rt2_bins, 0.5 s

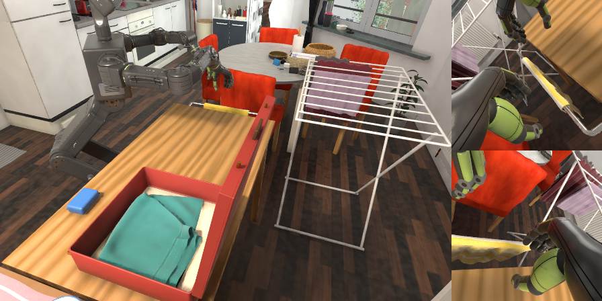R 554 -117 147, 0 -1 -100, 90 44 0, 51, tips 15 14 124, 21 80 125, 4 80 125, -13 80 122, -28 83 109. L 502 56 146, 0 0 -100, -68 73 0, 51, tips 15 -14 125, 21 -80 125, 4 -80 125, -13 -81 122, -28 -83 109. Base. Camera 141 -1422 724, 26 76 -59, 95 -31 3

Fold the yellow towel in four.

0 156 131 109 128 130 142 118 128 128 128 128 128 128 128 128 128 128 128 128 128 128 128 132 119 109 130 128 70 117 128 128 128 128 128 128 128 128 128 128 128 128 128 128 128 128 128 128
